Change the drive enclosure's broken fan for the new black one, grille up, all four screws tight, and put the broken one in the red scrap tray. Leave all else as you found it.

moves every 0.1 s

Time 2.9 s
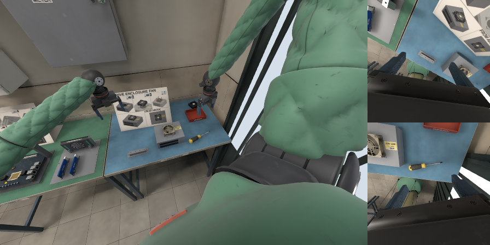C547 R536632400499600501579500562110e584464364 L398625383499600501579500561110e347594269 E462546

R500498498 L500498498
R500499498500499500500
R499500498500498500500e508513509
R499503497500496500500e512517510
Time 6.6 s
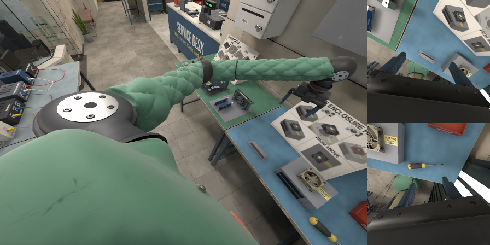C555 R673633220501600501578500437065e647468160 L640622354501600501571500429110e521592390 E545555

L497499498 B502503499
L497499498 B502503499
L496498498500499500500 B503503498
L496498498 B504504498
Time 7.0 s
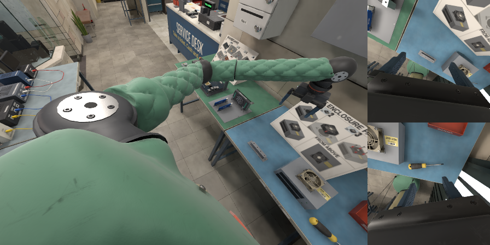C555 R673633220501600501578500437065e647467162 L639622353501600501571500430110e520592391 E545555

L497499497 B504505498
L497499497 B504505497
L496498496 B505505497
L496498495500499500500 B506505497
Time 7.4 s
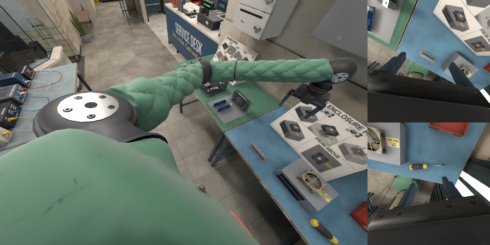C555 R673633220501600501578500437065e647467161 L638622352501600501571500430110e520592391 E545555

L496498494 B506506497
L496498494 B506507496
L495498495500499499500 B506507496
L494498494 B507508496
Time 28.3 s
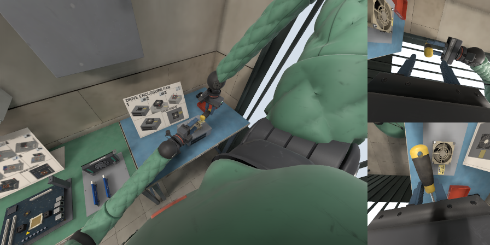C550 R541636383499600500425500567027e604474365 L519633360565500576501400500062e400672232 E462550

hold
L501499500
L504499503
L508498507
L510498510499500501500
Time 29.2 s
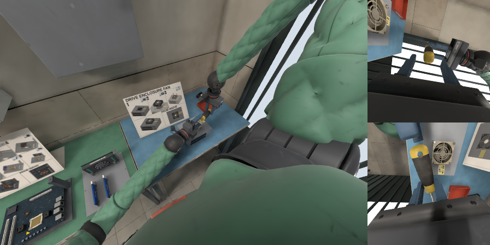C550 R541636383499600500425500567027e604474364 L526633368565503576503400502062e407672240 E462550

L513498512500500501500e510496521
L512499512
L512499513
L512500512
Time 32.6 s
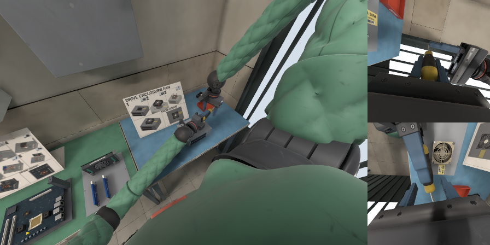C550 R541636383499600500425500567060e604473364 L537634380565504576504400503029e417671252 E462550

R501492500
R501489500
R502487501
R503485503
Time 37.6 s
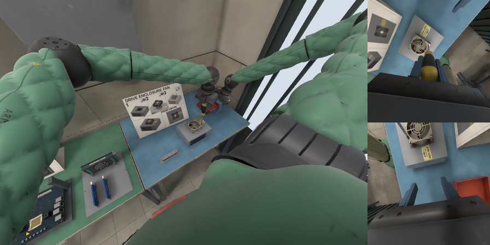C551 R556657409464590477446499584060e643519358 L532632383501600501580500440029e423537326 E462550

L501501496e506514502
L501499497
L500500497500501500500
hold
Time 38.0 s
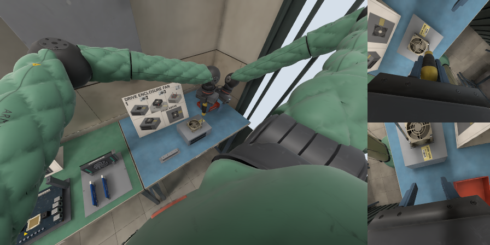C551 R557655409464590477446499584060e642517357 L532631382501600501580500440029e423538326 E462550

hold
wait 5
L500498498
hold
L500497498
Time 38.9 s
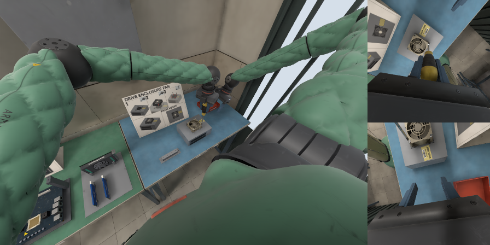C551 R557656409464590477446499584060e642517358 L532631382501600501580500439029e423538326 E462550

hold
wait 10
L500499498
L500500498
hold
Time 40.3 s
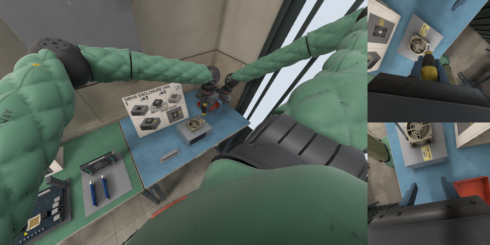C551 R556656409464590477446499584060e642517358 L532632382501600501580500439029e423538326 E462550

L500499498
L500500498
hold
L500500499
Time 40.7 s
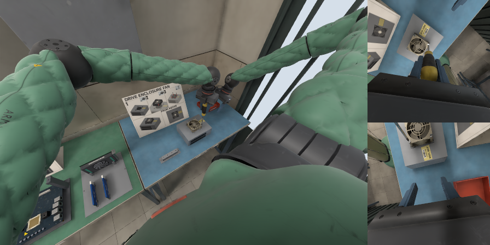C551 R556656409464590477446499584060e642517358 L532632382501600501580500439029e423538326 E462550

hold
L499500498
hold
L500500498
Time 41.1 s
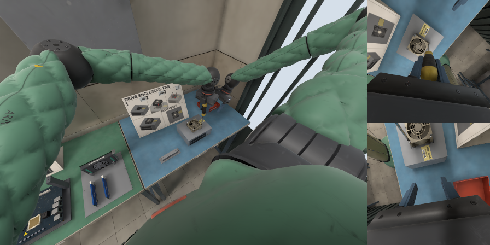C551 R556656409464590477446499584060e642517358 L532633382501600501580500439029e423539326 E462550

hold
L500500498
hold
L500500498
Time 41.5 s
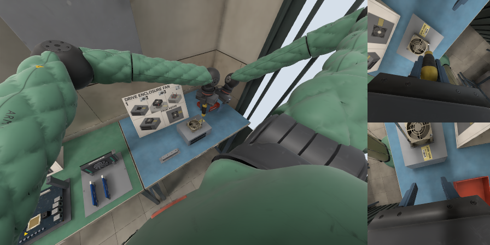C551 R557656409464590477446499584060e642517358 L532633382501600501580500439029e423539326 E462550

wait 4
L500498498
hold
hold
hold
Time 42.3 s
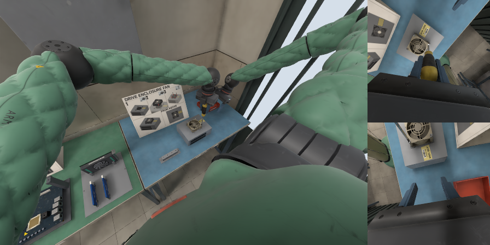C551 R557656409464590477446499584060e642517358 L532633382501600501580500439029e423539326 E462550

hold
hold
L500499498
L500500498
L500501498
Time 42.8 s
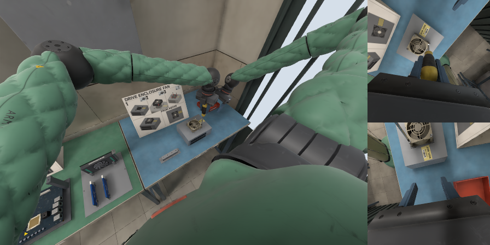C551 R557656409464590477446499584060e642517358 L532634382501600501580500439029e423539326 E462550

hold
L500500498
L499500498
hold
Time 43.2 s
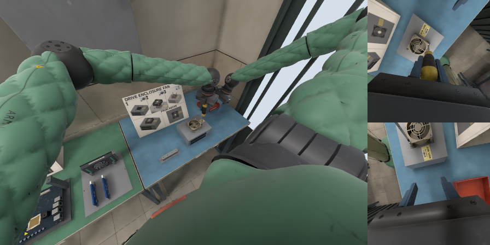C551 R557656409464590477446499584060e642517358 L532634382501600501580500439029e423539326 E462550

hold
hold
L500500498
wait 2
L500500499
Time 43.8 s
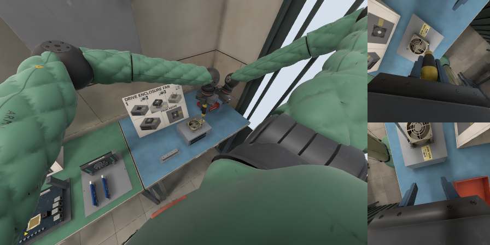C551 R557656409464590477446499584060e642517358 L532634382501600501580500439029e423539326 E462550

hold
hold
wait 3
L500500498
hold
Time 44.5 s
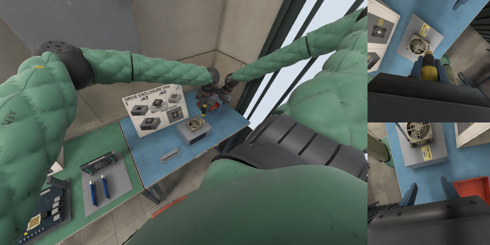C551 R557656409464590477446499584060e642517358 L532634382501600501580500439029e424539326 E462550

hold
hold
L499499499
hold
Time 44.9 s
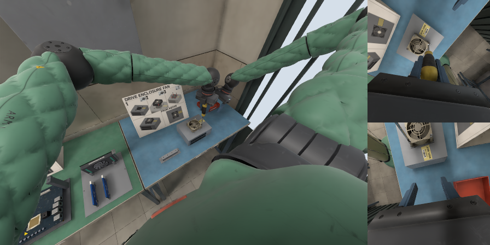C551 R557656409464590477446499584060e642517358 L532634382501600501580500439029e423539326 E462550

L499500498
L500500498
hold
L500500498
hold
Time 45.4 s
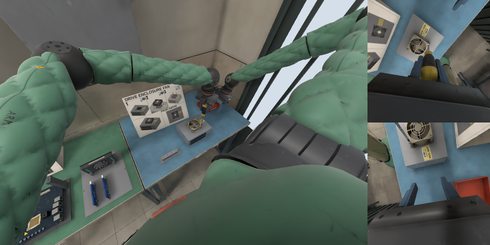C551 R557656409464590477446499584060e642517358 L532634382501600501580500439029e423539326 E462550

L501500498
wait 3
L500499498
hold
L499500498
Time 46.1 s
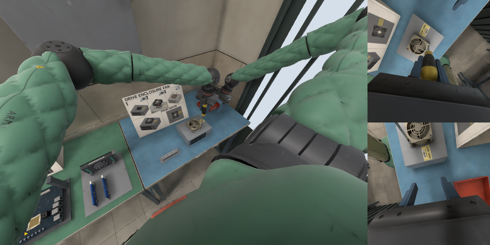C551 R557656409464590477446499584060e642517358 L532634382501600501580500439029e424539326 E462550

hold
L500500498
hold
hold
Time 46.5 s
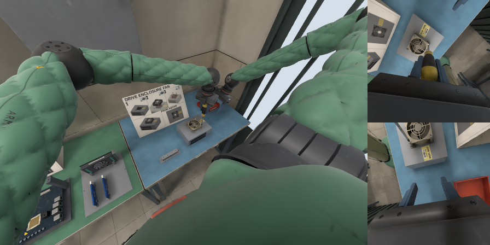C551 R557656409464590477446499584060e642517358 L532634382501600501580500439029e423539326 E462550

hold
L499498498
L499497498
L500496499499500500500
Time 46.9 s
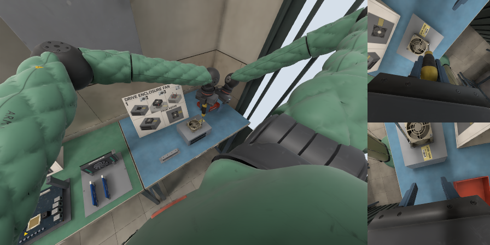C551 R556656409464590477446499584060e642517358 L532633382501600501580500439029e423539326 E462550

L500495499499500500500
hold
L499497499
L499498499500500500500
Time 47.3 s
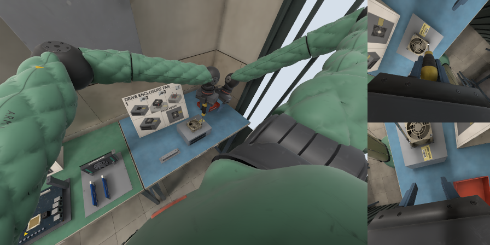C551 R556656409464590477446499584060e642517358 L532632382501600500580499439029e423539326 E462550

hold
hold
hold
hold
hold
hold
hold
hold
hold
L500498499
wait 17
L500497498
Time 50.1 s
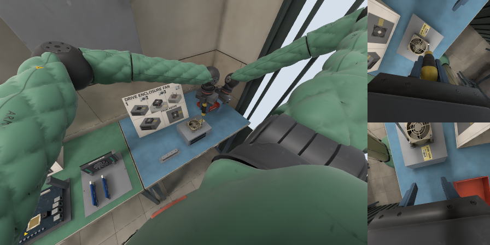C551 R556656409464590477446499584060e642517358 L532633382501600500580499439029e423539326 E462550

L500496498
L500496498
L500496498
L500496498
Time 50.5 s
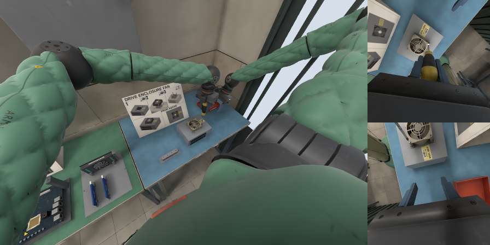C551 R556656409464590477446499584060e642517358 L532631382501600500580499439029e423539326 E462550

hold
hold
hold
L499498499500508500500
L499498499500523500500
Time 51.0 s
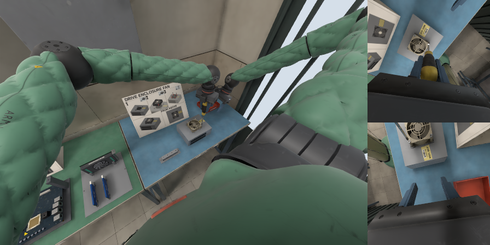C551 R556656409464590477446499584060e642517358 L532631382501600500577499436029e423539326 E462550

L499498498500533500500e506511502
L499498498500536500500
L499498499500537500500e507509502
L500498499500536500500
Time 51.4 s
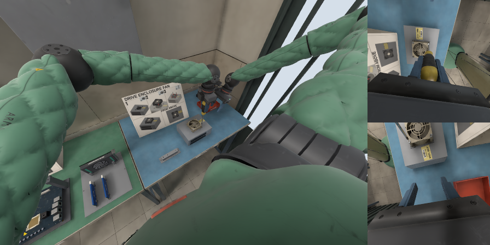C551 R557655409464590477446499584060e642516357 L532631382501600499535498407029e422541326 E462550

L500498497501537500500
L499498497501536500500e506509502
L500498499500536501500
L501498499500536501500
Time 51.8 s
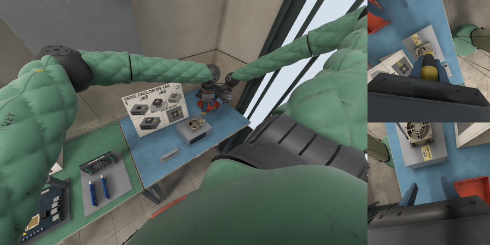C551 R557654409464590477446499584060e642516357 L532630382500600499482499402029e422542326 E462550

L500498499500537500500e506508502
L499499498500536500500
L499498497501528500500
L500499497501515500500
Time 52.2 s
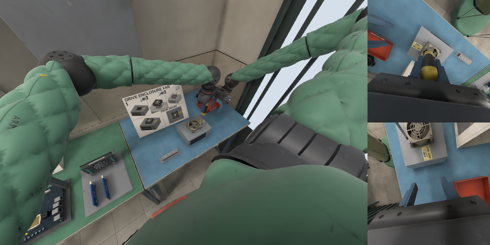C551 R556656409464590477446500584060e642517358 L531632382499600499437499423029e422545326 E462550

hold
hold
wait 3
L499498498
hold
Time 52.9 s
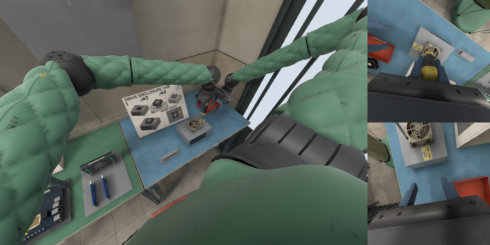C551 R556656409464590477446499584060e642517358 L531631382499600500434499425029e421545326 E462550

hold
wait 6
L500499499
L500500499
L499500498
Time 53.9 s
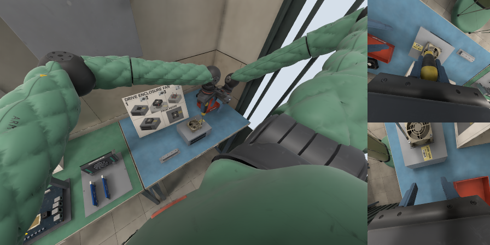C551 R557656409464590477446499584060e642517358 L531632382499600499434499425029e422545326 E462550

L499500498
L500501498
L500501498
L500501498
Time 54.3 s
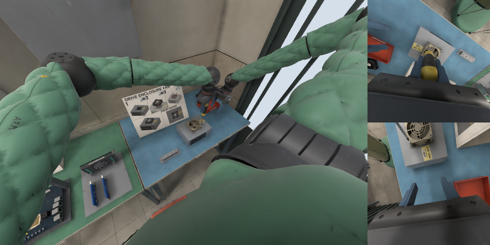C551 R557656409464590477446499584060e642517358 L531633382499600499434499425029e422546326 E462550

hold
L500500499
L500500499
L500501498
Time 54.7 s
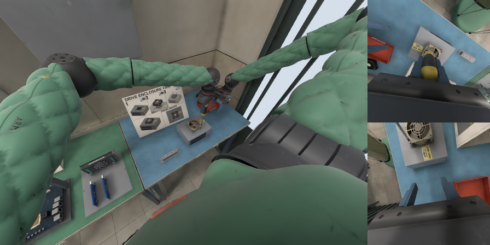C551 R557656409464590477446499584060e642517358 L531634382499600499434499425029e422546326 E462550

L499501498
L499501498
hold
hold
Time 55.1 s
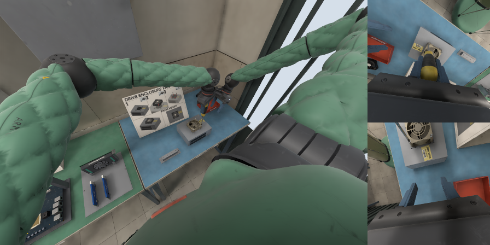C551 R557656409464590477446499584060e642517358 L531634382500600500434500425029e422546327 E462550

hold
L500498499500500500500
hold
hold
hold
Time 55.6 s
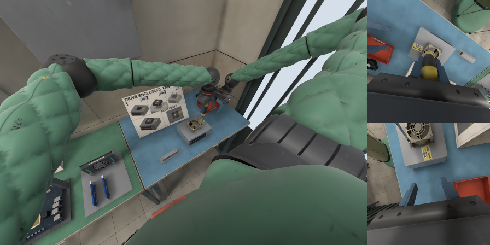C551 R557656409464590477446499584060e642517358 L532634382500600499434499425029e422547326 E462550

hold
L500498498500500500500
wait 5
L500499498
L500500498
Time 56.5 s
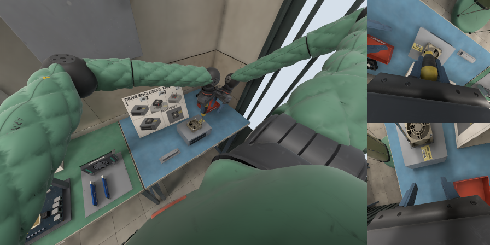C551 R557656409464590477446499584060e642517358 L532634382499600499434499425029e422547326 E462550

hold
L500501498500498500500
L500500498500495500500
L500500498500493500500
L499500498500492499500
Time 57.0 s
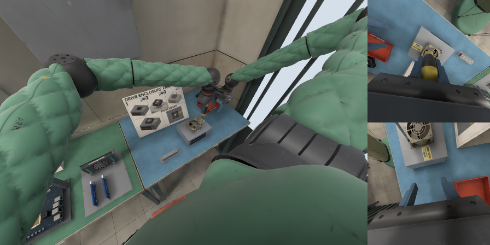C551 R557656409464590477446499584060e642517358 L532634382499600499439499421029e422547327 E462550

L499500498500492499500
L500500498500491500500
L500500498500491500500
L500500498500492500500
